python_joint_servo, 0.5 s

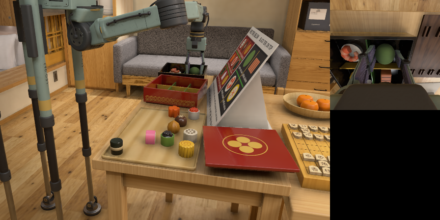R joints 19 106 -90 108 105 -85 -3, 613 275 804, 0 -1 -100, 100 2 0, 49. Torso joints 557. Base. Camera 751 -1067 1133, -18 91 -37, 98 21 2
arm.servo_j([0.335, 1.843, -1.578, 1.876, 1.831, -1.492, -0.057])
arm.gripper.move(0.049)
torso.move(0.557)
base.move(0.000, 0.000, 0.000)

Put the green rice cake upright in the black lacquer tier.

arm.servo_j([0.339, 1.832, -1.587, 1.883, 1.814, -1.480, -0.052])
